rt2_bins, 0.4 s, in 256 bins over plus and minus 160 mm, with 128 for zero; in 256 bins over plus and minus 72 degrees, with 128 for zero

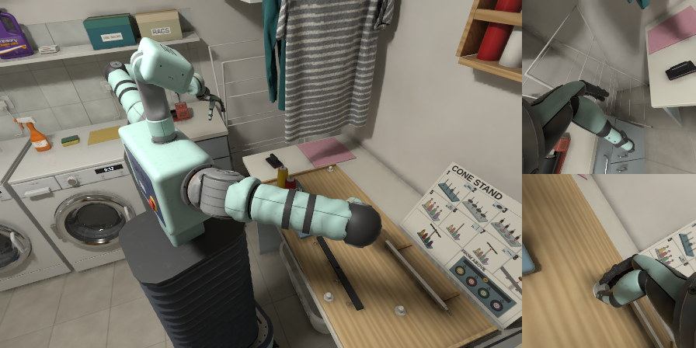R 491 -339 57, 0 0 -100, 100 2 0, 9, tips 13 26 104, 20 47 105, 5 49 105. L 382 441 291, 0 0 -100, -94 -34 0, 81, tips 13 10 103, 18 -89 104, 3 -90 105. Base. Camera -172 -702 861, 45 66 -60, 80 -60 -6

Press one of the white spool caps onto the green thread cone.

0 111 179 171 128 128 128 255 128 130 127 127 127 127 128 127 128 128 128 128 128 128 128 0 128 128 128 128 128 128 128 128 128 128 128 128
